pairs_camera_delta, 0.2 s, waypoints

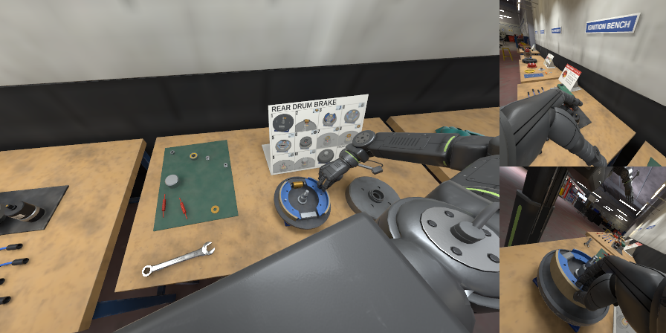R 278 80 619, -13 73 67, -91 17 -37, 1, tips 13 32 104, 20 46 105, 5 46 105, -9 36 47, -18 35 42. L -500 53 175, 8 -21 97, 99 13 -5, 81, tips 13 10 103, 18 -89 104, 3 -89 105, -11 -90 102, -24 -88 86. Base. Head -23 54. Camera 646, 0 -58 -81

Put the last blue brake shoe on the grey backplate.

R: position x=+1 y=+5 z=+6 rotation rx=-0.1 ry=+0.2 rz=+0.0 grip=-1 thumb thumb_x=+4 thumb_y=+32 thumb_z=-17 index index_x=-4 index_y=-19 index_z=-10 middle middle_x=-1 middle_y=-17 middle_z=-11 ring ring_x=+0 ring_y=-1 ring_z=+0 little little_x=+0 little_y=+0 little_z=+0 | L: position x=+0 y=+0 z=+0 rotation rx=+0.1 ry=+0.0 rz=+0.0 | base forward=+0 left=+0 turn_left=+0.0
